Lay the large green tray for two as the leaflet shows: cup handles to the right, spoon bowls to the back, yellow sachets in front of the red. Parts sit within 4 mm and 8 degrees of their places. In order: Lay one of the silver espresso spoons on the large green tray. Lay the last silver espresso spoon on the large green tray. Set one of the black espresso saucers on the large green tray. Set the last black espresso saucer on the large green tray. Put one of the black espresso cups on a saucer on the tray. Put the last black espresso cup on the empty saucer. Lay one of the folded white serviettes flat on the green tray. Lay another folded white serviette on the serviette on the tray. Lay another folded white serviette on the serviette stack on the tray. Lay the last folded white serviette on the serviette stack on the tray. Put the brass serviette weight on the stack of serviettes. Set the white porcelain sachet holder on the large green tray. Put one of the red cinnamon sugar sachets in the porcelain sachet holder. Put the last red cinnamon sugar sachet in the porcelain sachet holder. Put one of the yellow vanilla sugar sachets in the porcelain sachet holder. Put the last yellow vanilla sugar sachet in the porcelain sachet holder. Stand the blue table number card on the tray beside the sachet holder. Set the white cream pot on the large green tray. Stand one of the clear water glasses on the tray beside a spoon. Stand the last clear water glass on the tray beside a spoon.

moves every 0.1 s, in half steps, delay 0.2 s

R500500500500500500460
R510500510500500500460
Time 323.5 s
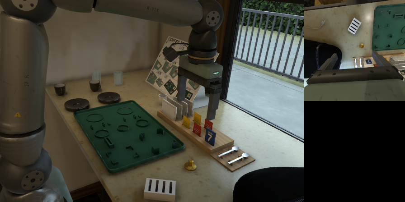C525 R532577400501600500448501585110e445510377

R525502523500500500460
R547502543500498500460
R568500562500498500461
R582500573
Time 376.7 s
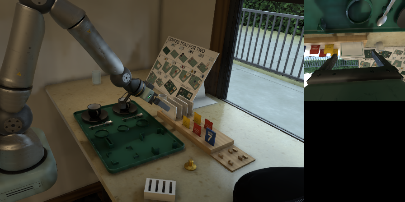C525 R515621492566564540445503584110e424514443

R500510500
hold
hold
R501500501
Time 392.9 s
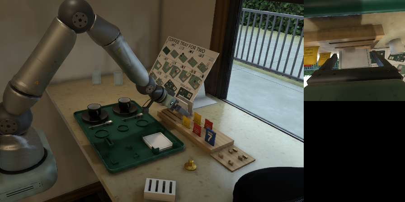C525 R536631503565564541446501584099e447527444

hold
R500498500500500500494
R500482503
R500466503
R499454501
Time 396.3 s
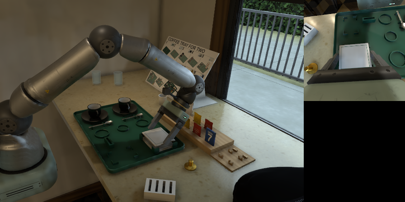C525 R510633450445576467449500586099e467545444

R500516497
R499510499
R500504500
hold
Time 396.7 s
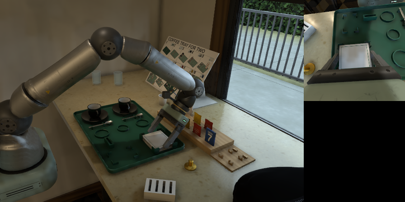C525 R510636450445576467449500586099e468546445

hold
R500500500500500500514
hold
hold
hold
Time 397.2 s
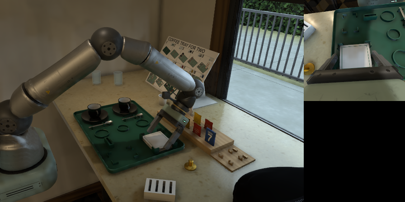C525 R510636450445577467449500586110e468546445

R500490500
R500470500
R503450503502500493500
R508432509506498483500
R514436523510496470500
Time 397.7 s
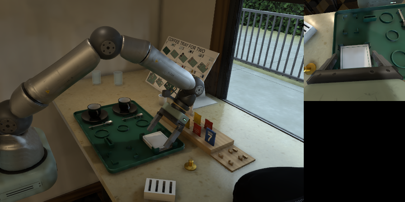C525 R510632450445577467449500586110e466543444

R523454541518494455500
R532474558525492445500
R536488568529490441500
R540498576531490440500
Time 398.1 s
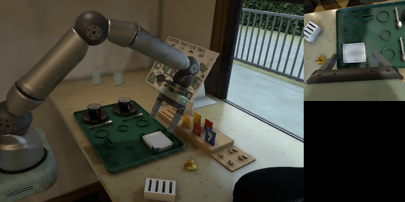C525 R513621455465589473447505585110e456533443

R540500578533492440500
R541498577536494445500
R541496577538494447500
R540496578538494450500
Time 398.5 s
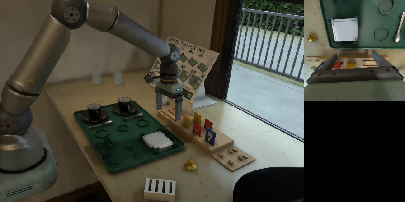C525 R523620474515599498444510583110e440521441

R536492577537496452500
R536494574537496455500
R533498571536496460500
R529510561530500468500
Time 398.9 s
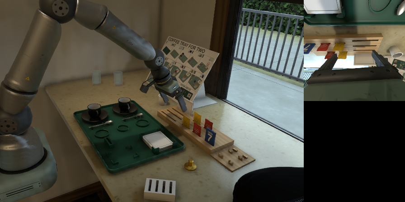C525 R530618489545586522445508583110e436519440

R519528548523502478500
R512538533514500486500
R507538513507500496500
R503528503501500501500
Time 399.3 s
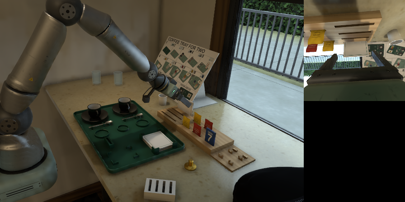C525 R536620503564566539445503584110e440522444

hold
hold
R500500500
hold
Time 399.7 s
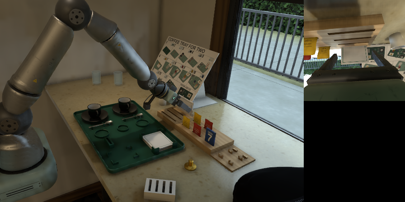C525 R537626504565564541446501584110e445525445

R503504503
R511512506
R518518510
R521522513
R518518510
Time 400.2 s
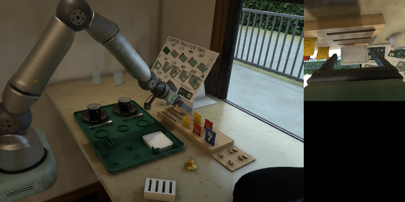C525 R539628505565564541446501584110e447527447

R511512506
R506504503500500500485
hold
hold
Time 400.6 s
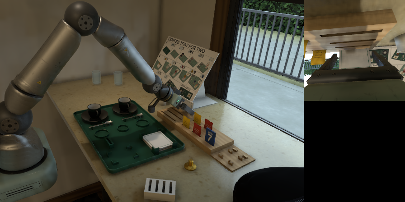C525 R542631507565564541445501584110e450529448

hold
R499490499500500500494
R499474499
R501458499
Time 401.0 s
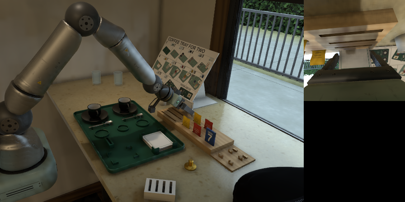C525 R542631507565564541445501584099e450529448

R501450499
R497442491499500501500
R492432480494500503500
R484442463484500510500
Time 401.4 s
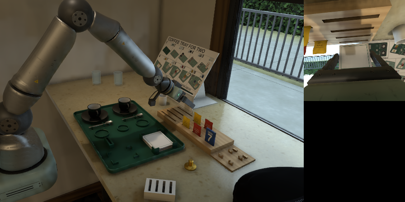C525 R542620506565565541446502584099e444525445

R473470446474502522500
R464492432468502533500
R460502419464502540500e492494483
R456508412463504548500
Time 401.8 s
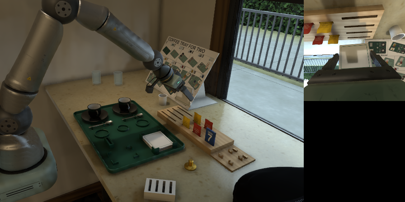C525 R536612495554579528445508583099e436519441

R455508410462506550500
R452506413462506553500
R452506413465506556500
R452504413465508559500
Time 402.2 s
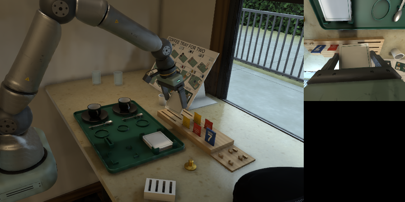C525 R526612475521598502445510583099e438520439

R449502416465510562500
R453514426467510560500
R460534439472510558500
R470556454478508552500
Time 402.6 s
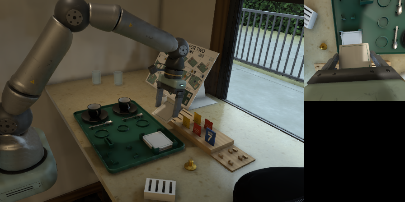C525 R515613458477595478446507584099e450527441

R481576471485504542500
R489574486490502530500
R496556493493500515500
R497532497497500506500
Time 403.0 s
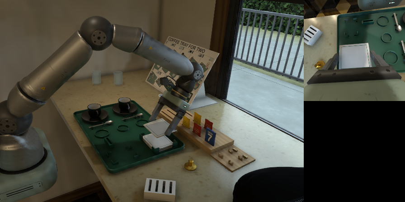C525 R511626451449580469449501586099e462538443

R500514500
R500504500
hold
hold
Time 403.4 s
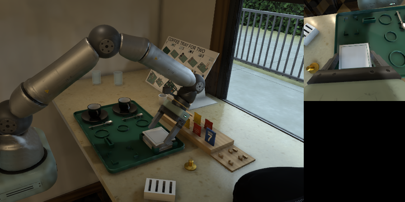C525 R510632450445577467449500586099e467545444

R499502501
R499506501501500501500
R499512501
R497514500
R497512500
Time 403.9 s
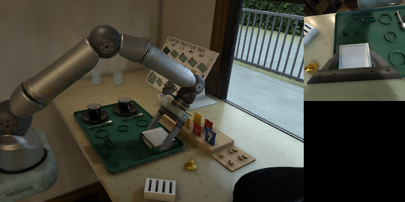C525 R510633450445577467449500586099e467545444

R500508500
hold
R501502501
hold
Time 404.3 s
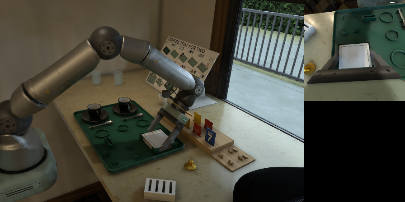C525 R510635450445577467449499586099e468546444

R500500500
hold
R500500500500500500514
hold
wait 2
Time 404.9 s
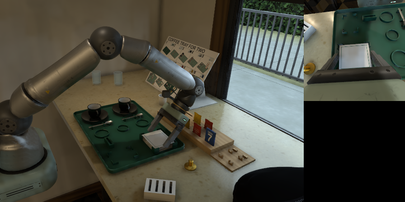C525 R510635450445577467449500586110e468546445

R500498500
R500482500
R503466497501500499500
R514464483506500492500
R532472464512500480460
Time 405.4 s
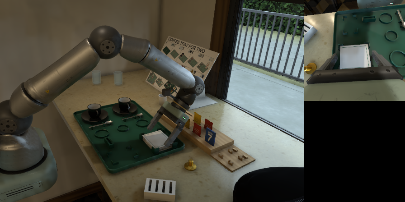C525 R510633450445577467449500586110e467545444

R552484439519500468460
R570494420525500457460
R579500412528500451469
R579502412528500451500
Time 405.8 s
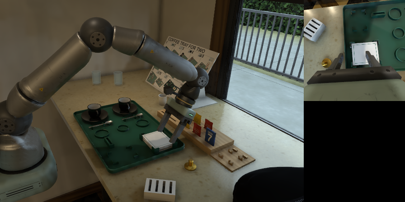C525 R521628438465591479449500586062e461537434

R569506425523500458500
R555510441517500466500
R534514464512498478500
R517514483507500487500
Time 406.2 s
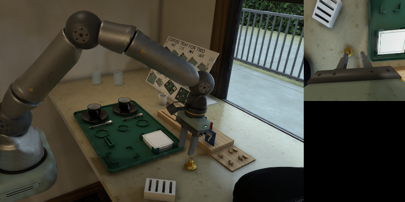C525 R536629421495600496449501586039e457533422

R507510496
hold
hold
R497512500
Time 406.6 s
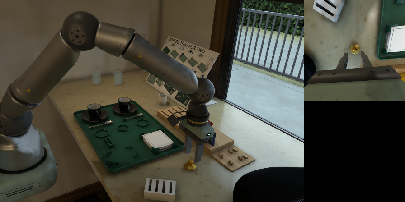C525 R538631419501600500449501586039e457533419

R496524501500498500500
R497532503
R499536501
R500526500
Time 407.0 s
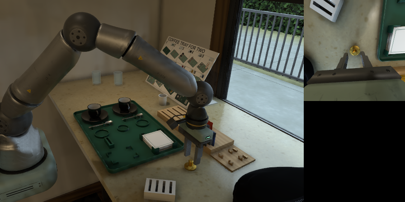C525 R538634419501600500448501585039e457533419

R500512500500500500471
hold
hold
hold
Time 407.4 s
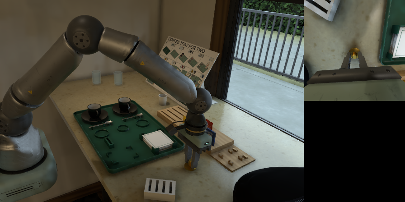C525 R538639419501600500448501585015e459535419

R500498500
R497482500500500500495
R493462504500500500504
R480448522
R465446542
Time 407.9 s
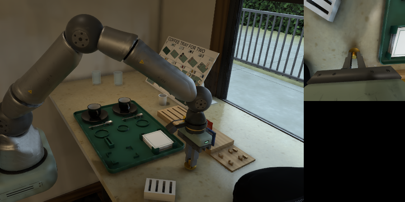C525 R537636419501600500448501585015e459534419

R448458561e452460519
R437474578
R432490585
R431502584
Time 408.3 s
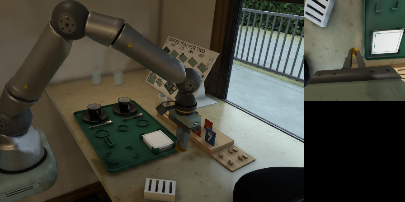C525 R528626430501600499448501585015e450527423

R438514571
R450520557
R471524536
R488522517
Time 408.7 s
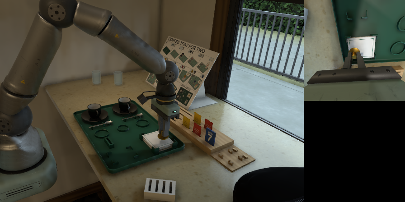C525 R514628447501600499448501585015e440520429

R496514504
R499504501
hold
hold
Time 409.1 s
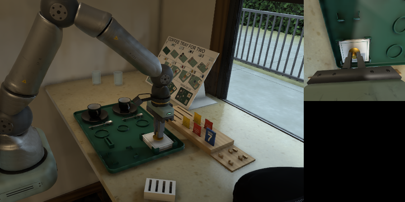C525 R511632451501600500448501585015e440520431

R500502500
R499506501
R499508501
R500506500
hold
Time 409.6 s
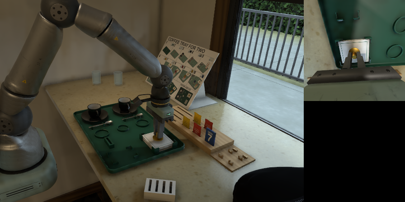C525 R511633451501600500448501585015e441521431

hold
R500500500500500500515
hold
hold
hold
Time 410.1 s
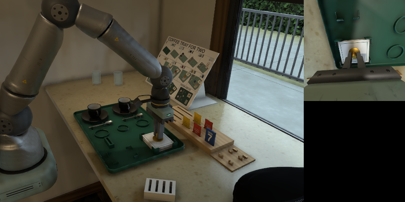C525 R511633451501600499448501585029e441521431

R500498500
R500482500
R499464499500502500500
R499462490500504500500
R502468476500508500500
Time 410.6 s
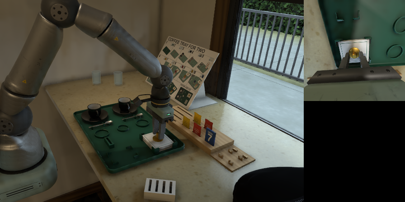C525 R511632451501600499448501585030e440520431

R502478445500516500500
R498484415500526500540
R497492397500532500540
R499496390500534500540
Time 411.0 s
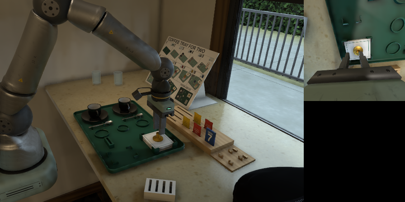C525 R511624445501600499454501589030e436518429

R502498384500534500515
R502500381500534500500
R502506381500534500500
R502512384499534501500
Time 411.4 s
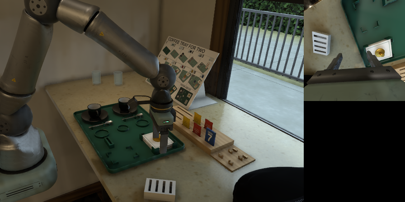C525 R511623417501600500482501598077e434517422

R500522402499530501500
R501530426500522500500
R501530458499512499500
R502528482499506499500
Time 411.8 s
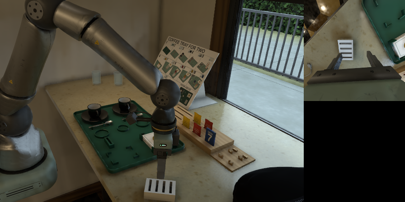C525 R511626396500600500503500600077e437520417

R501516496
hold
R499500501
R499500501
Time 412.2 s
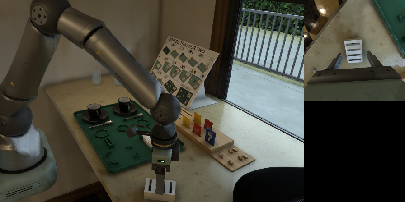C525 R512632390500600499510501600077e441522414

R500502500
R500510500
R500522500
R500532500
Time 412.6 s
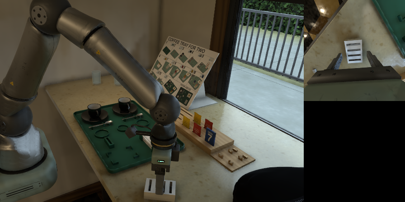C525 R511632390500600499510501600077e441522414

R500536500
R501526499
R501512499500500500473
R500504500
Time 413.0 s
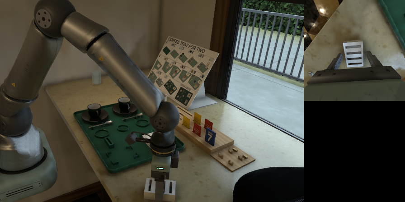C525 R511638390500600499510501600077e444524413

hold
R500502500500500500491
R499498501
R496482504500498500490
R488466514500494500500
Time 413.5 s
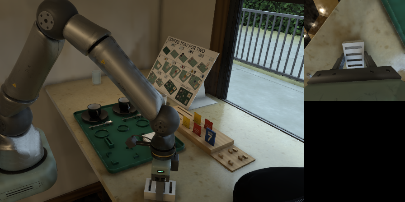C525 R511639390500600499510501600056e444524413

R467460541500482500500
R445464567500470500500
R432476585500462500500
R425488595501458501500
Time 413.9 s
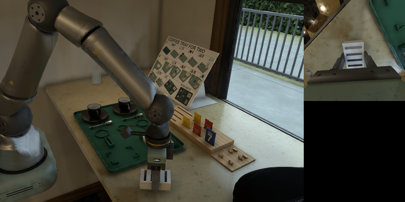C525 R504632398501600499496501600056e435518417

R425498598501456501500
R426502594500458500500
R437506581499462501500
R448508564500470503500
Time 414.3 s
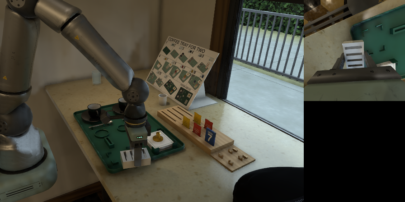C525 R490631417501600500468501595056e424513423

R468512542501480501500
R484516521501490499500
R494510508
hold
